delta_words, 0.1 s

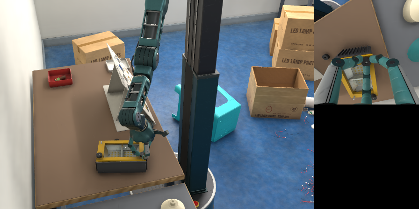R -58 1023 1080, -2 100 1, -61 -1 -79, 19, tips 0 -19 151, 15 9 151, -15 8 152. Base. Camera 1117, 0 58 81, 100 0 0

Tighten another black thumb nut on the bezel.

R up 1 away 2 tipnear 1 cw 30 tipright 1 close 15t500513494i484490490m519489489 B500500500
